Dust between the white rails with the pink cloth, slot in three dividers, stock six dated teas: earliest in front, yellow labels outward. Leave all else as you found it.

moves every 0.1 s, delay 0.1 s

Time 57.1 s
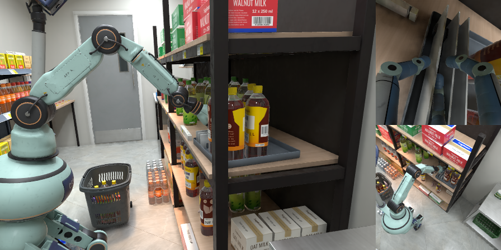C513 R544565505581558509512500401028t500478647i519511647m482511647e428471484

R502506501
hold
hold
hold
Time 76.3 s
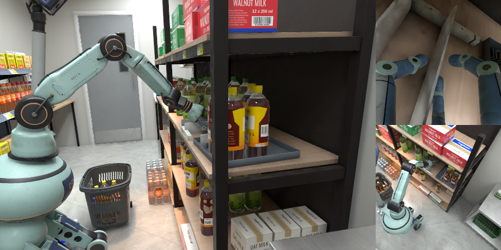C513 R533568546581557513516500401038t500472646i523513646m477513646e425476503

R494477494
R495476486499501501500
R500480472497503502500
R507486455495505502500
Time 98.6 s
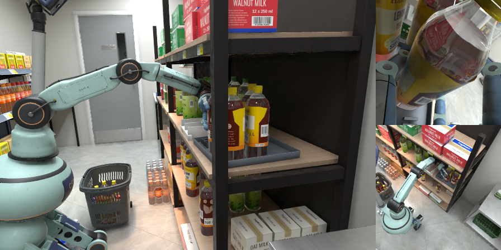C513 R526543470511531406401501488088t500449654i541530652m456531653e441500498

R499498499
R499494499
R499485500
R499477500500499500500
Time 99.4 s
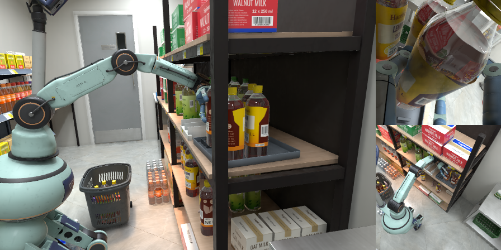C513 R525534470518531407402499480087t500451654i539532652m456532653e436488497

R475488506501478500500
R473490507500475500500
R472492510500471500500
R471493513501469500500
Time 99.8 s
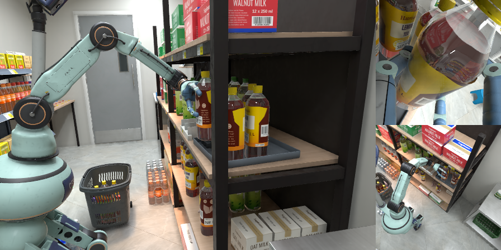C513 R516529473549530418414500449087t500451654i539532651m456532653e419464492

R473494515501468500500
R476495518501468501500
R480496520501469501500
R484496520501470500500
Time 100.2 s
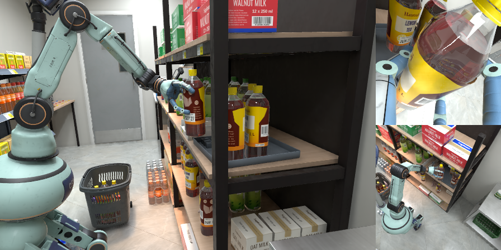C513 R505528480581530451448500414086t500451654i538532651m456532653e398448483

R487495520501473500500
R490495520500475500500
R492495519500477499500
R494495518501479500500
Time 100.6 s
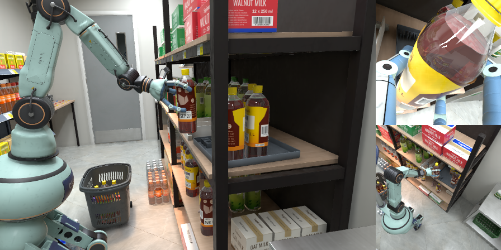C513 R499527491594531488488499401086t500451654i537532651m456532653e386443476

R495495517501480500500
R496495516501481499500
R496495516501482499500
R496495517501482499500
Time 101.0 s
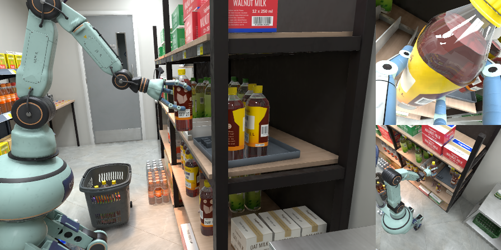C513 R496527499593532517518500402085t500451654i537532651m456532653e382441474

R495495517501481499500
R495496518501480499500
R495497519501479499500
R494498520501477500500
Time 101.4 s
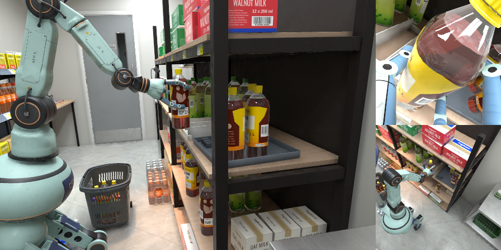C513 R493526508585531543545500411085t500451654i536532651m457532653e383442473

R495499521501474500500
R496501522501472499500
R498502520501473499500
R500501517501475500500
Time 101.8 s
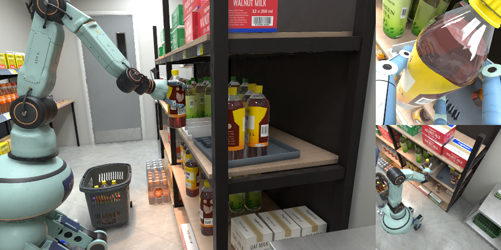C513 R489528518563532571575499434084t500451654i535532651m457532653e391444472

R502500511501481500500
R503499506502488500500
hold
hold
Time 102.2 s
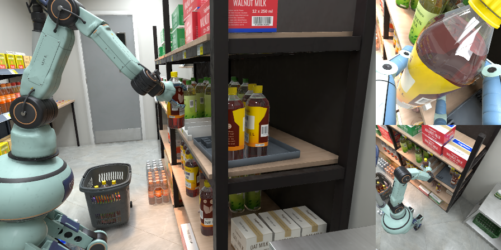C513 R489529524541532586590500457084t500451654i535532651m457532653e401449472

hold
hold
R502498500500496500500
R504499501500492500500
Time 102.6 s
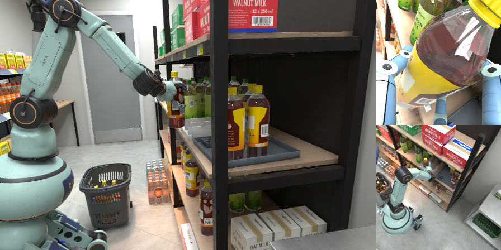C513 R489529524540531586591500458084t500451654i535532651m457532653e402449472

R512501502500489500500
R519503504501487500500
R525504505501487500500
R528504506500490500500
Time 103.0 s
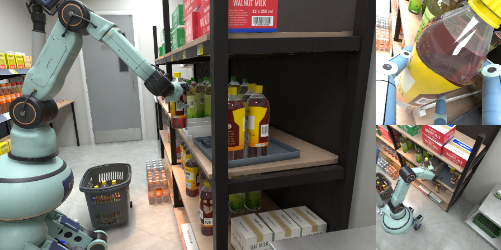C513 R494530526526531592596500473084t500451654i535532651m457532653e412455471

R528503506500493500500
R527502506501494500500
R526503505501495500500
R526503505500495500500
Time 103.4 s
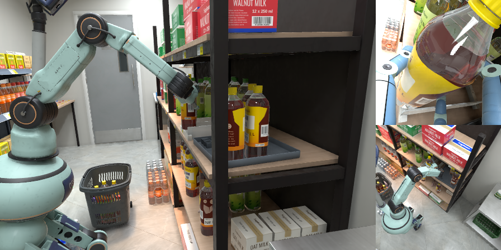C513 R505533529513531594599500486084t500451654i535532651m457532653e425465471

R525503505500496500500
R523505504501497500500
R515511502501498500500
R507515500
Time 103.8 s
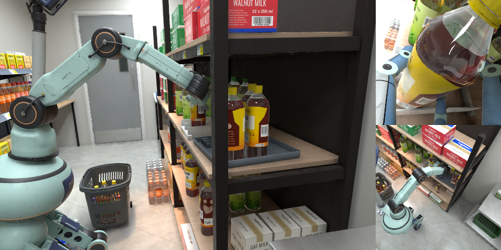C513 R516536531506531595600500493084t500451654i535532651m457532653e435477471

R501514500500500500500
R499511499
R499507499
R500503499
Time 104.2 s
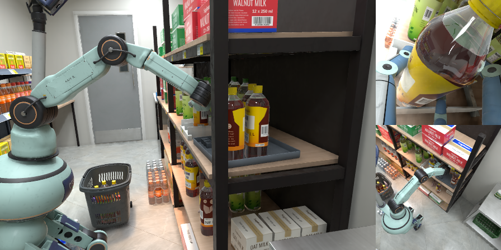C513 R518542531505531595600500495084t500451654i535532651m457532653e438482471

hold
hold
R500502500t500515499i496494500m507492500
Rt500499500i499500500m499500500
Rt500498500i502501500m498501501
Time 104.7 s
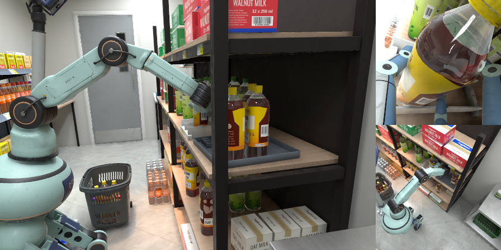C513 R518543531505531595600500494085t500450654i536532651m458533653e439483471

R501502501t500496499i503501500m496501502
R503502502500503500500t500496496i511502497m489502500
R504502502500509499500t500485491i518505494m480506496
R503501500500519499500t500477489i523504495m480505495
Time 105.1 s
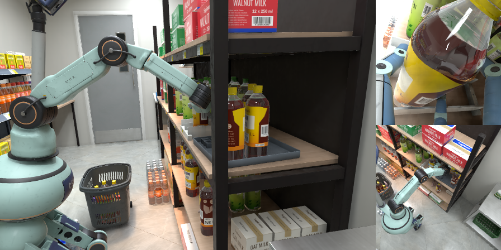C513 R519544532509531595600500491098t500443651i541534650m451535654e438482472

R502500498500528500500t500469490i526507497m483504495
R498499496500535500500t500483499i520506499m490502496
R495499496500538500500t500495503i512504499m494501497
R493500496499536500500t500504505m496501498
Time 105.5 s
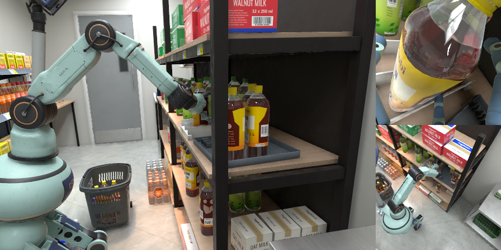C513 R521544530549530582586500449142t500414643i570542646m432540648e428469474

R494501497499534500500t500502502i500499500
R494501500499532500500t500501501
R494500502499530500500
R494500503499526500500
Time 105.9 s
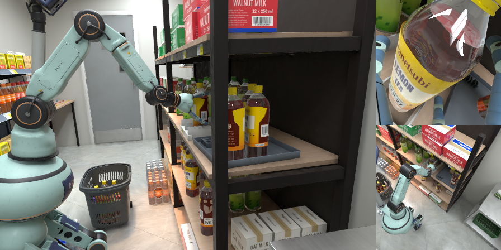C513 R519544528582530549552500414142t500417646i571541646m429541647e415459482

R495501503499519500500
R498500502500511500500
R500499501500505500500
hold
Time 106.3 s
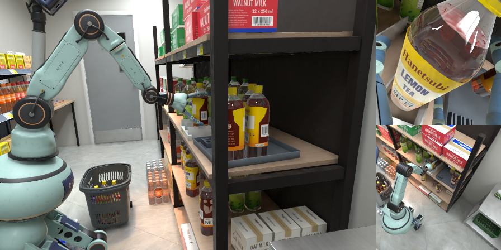C513 R517544529591531528530500405142t500418647i571541646m429541647e411457488

R500499501
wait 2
Rt500504500i496498500m503499500
Rt500504501i492495502m507496502
Rt500525507i481489506m519489506
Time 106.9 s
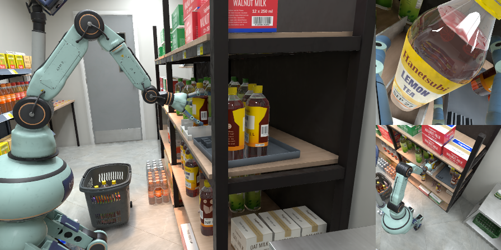C513 R517544529591531528529500404142t500419647i570541646m430540647e411457488

Rt500528507i481489505m519489505
Rt500528505i481489503m519489503
Rt500529501i481489501m519489501
Rt500528499i481489500m519488500
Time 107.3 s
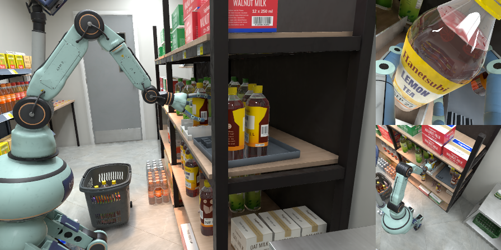C513 R517544529591531528529500404100t500444653i551529651m448530652e411457488

Rt500528499i482488499m518487500
Rt500530497i484485499m515484499
Rt500531496i487484499m513484499
Rt500532496i490485500m511483500
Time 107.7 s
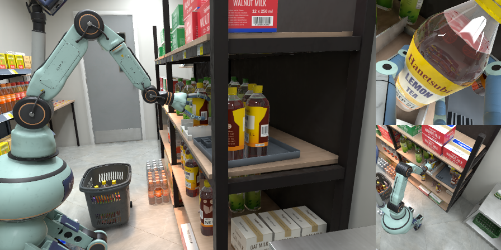C513 R517544529591531528529500404090t500449654i543531651m455532652e411457488

Ri492485501m510483500
hold
R501498499
R502495500
R506491502
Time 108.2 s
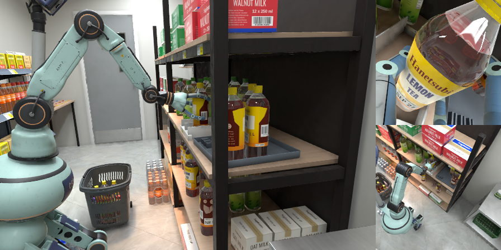C513 R517544529591531528529500404090t500451654i544532651m454532652e411457488

R510488505500498499500
R517489508500496499500
R522490508501495500500
R526492508501495500500
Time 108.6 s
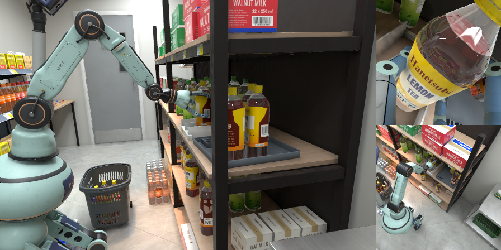C513 R522541531590531530532500405089t500452654i542533651m454532652e412458488

R528494506500495499500
R528496505500495499500
R528496505501495500500
R527496505501494500500
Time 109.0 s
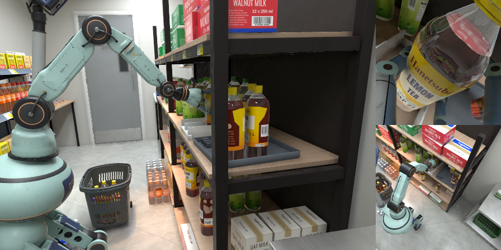C513 R534540535588531537539499408089t500452654i541533651m454532652e419463488

R528497505501494500500
R528498505501495500500
R528498505500495499500
R527499504500495499500
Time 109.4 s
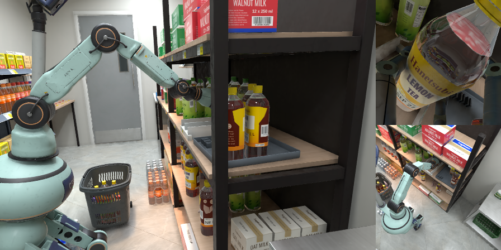C513 R547540537584532544546500411089t500452654i541533651m454532652e426470488

R525500504501495500500
R517503503
R508504501501498499500
R502502500
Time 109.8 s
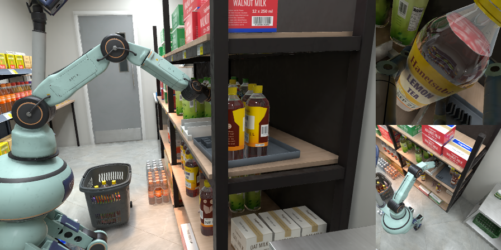C513 R557542539581532549552500414089t500452654i541533651m454532652e434479488

R499500499
hold
hold
hold
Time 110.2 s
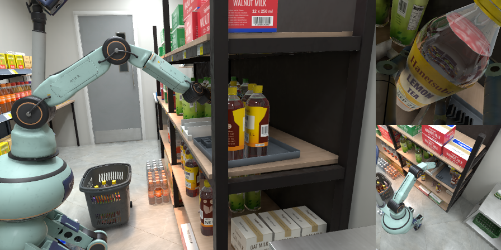C513 R558544539581531550553500415088t500452654i540533651m454532652e435481488

R500500500t500515499i496494500m506492500
Rt500499500i499500500m500499500
Rt500498500i502501501m498501501
R499500498t500496499i504501502m496501502
R498500496t500496495i514504501m490503500
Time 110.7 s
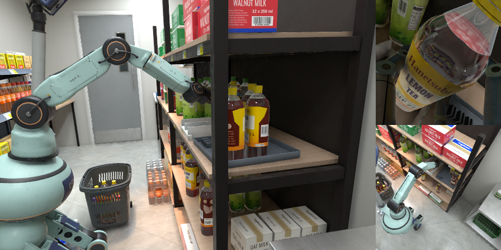C513 R558543540581531550553500415094t500448654i542535651m453534652e435481488

R495501494t500485490i524505497m482505496
R488501489500501501500t500468488i525505495m483505495
R482500486499503502500t500466492i517503495m486504495
R480499483497508504500t500482500m492503497
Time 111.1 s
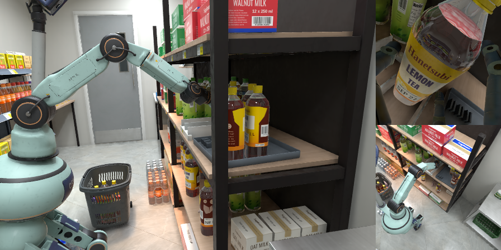C513 R555544536581531549552500414135t500425644i565540649m436539650e433478487

R481499481496513507500t500499503m495502498
R483499481497514507500t500504504i502500499
R485500483497513506500t500504502
R488501485498512506500
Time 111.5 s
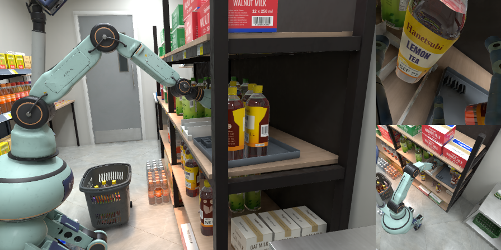C513 R547543527586540533536500407142t500416646i570541647m430541647e426469486

R490501486498511505500
R491500487499511504500
R492499487499511503500
R493499486499511503500
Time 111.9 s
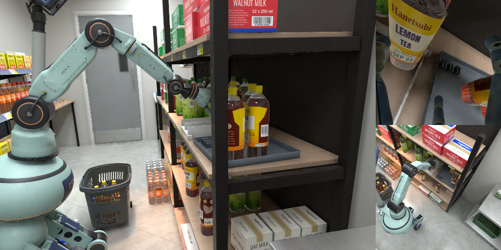C513 R542543521587546518520500402142t500418647i571541647m430541647e421465487

R493500485499513502500
R494500483500516501500
R496501480500520501500
R499501477499525499500
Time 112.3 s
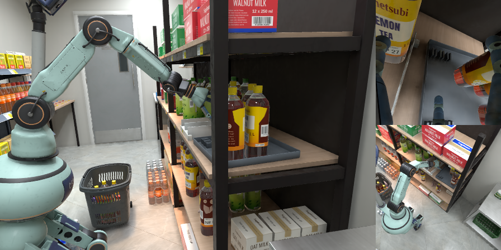C513 R540543514588548500499501400142t500418647i571541647m430541647e419463488

R503501476498529496500
R508501477497531492500
R513501478494532487500
R515502480491530484500
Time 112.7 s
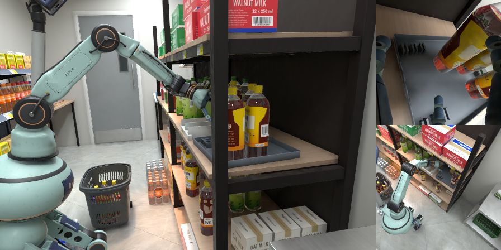C513 R542543502583540461458500409142t500418647i571541647m430541647e423469494

R515502482488528483500
R514501485487525484500
R512501489487520486500
R508501492490513490500
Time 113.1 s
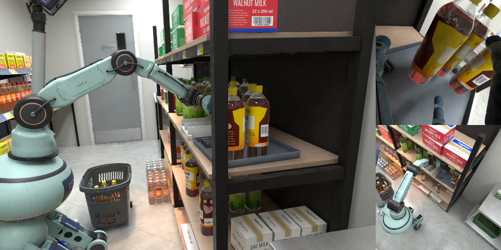C513 R547543494567515427426499432142t500418647i571541647m430541647e435491503

R504501495493507494500
R502500497496503497500
R501500499
hold
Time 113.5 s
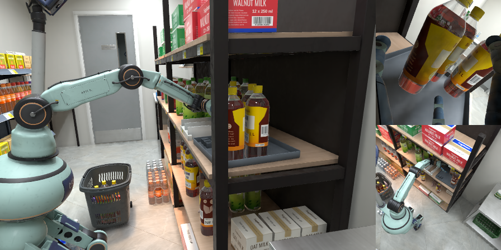C513 R549543492560504420420499440142t500418647i571541647m430541647e440506506

R500500500500500499500
hold
hold
R503500497
R506500492
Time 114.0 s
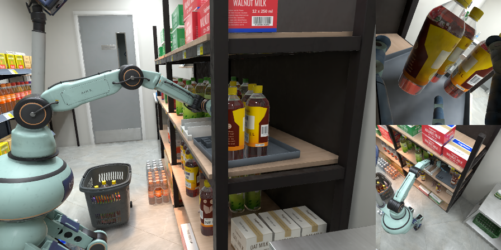C513 R549543492560504420420500440142t500418647i571541647m430541647e440506506

R510500484
R514500479
R516500476
R517500476
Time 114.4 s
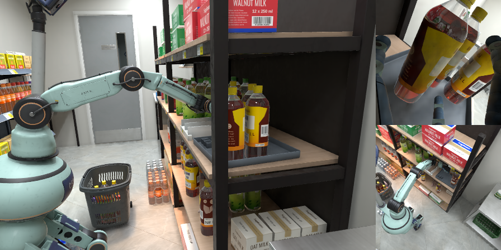C513 R553543485560504420420500440142t500418647i571541647m430541647e442508503

R516500479
R513500483
R509500489
R505500495
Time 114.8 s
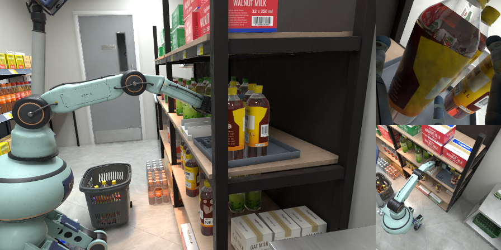C513 R559543476559504420420500440142t500418647i571541647m430541647e445512498

R502500498
hold
hold
hold
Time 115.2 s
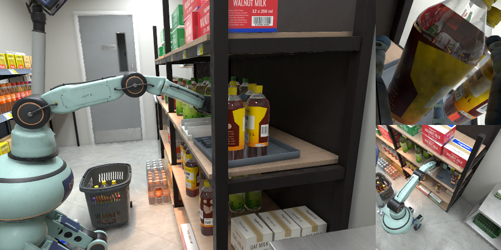C513 R561543475560503420420500440142t500418647i571541647m430541647e446513497

Rt500501500i497499500m503498500
Rt500518505i483491505m518489505
Rt500528508i481489506m519489506
Rt500528506i481489504m519489504
Rt500528503i481489502m519489502
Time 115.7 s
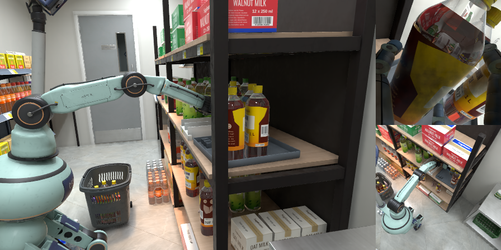C513 R561543475560503420420500440112t500437653i556533651m445532652e446513497

Rt500529500i481489501m519488501
Rt500528499i481488500m518487500
Rt500528498i483485500m516483499
Rt500530497i486483500m514482499
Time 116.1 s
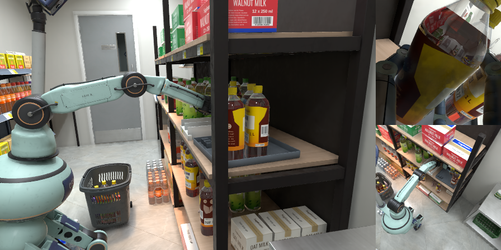C513 R561543475560503420420500440094t500448654i547533652m455531652e446513497

Rt500531496i489483500m512482499
Rt500532496i490483500m511483500
Ri491483500m510483500
hold
R499498499
